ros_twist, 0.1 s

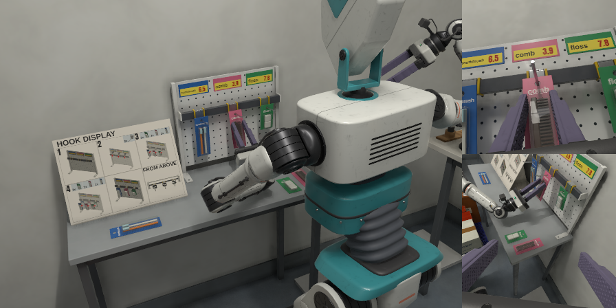R 288 -336 397, 53 58 -63, 76 -65 3, 128. L 619 60 209, 85 -9 52, -12 -99 1, 34. Base. Camera -649 733 804, 80 -40 -45, -47 -88 -6

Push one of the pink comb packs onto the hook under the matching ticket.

right_twist: {linear: {x: 0.000, y: 0.000, z: 0.000}, angular: {x: 0.00, y: 0.00, z: 0.00}}
right_gripper: {position: 0.128}
left_twist: {linear: {x: 0.000, y: 0.000, z: 0.000}, angular: {x: 0.00, y: 0.00, z: 0.00}}
left_gripper: {position: 0.052}
cmd_vel: {linear: {x: 0.000, y: 0.000}, angular: {z: 0.00}}
